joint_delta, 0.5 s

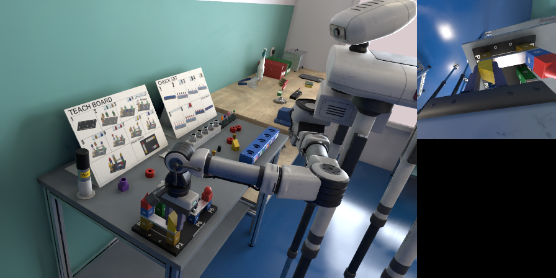R joints -105 94 89 98 85 90 106, 534 436 968, 0 0 -100, 99 -16 0, 27. Torso joints 677. Base. Camera 292 1009 1579, 26 -85 -47, -93 -35 12

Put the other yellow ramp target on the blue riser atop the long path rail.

R499498502501502497499519
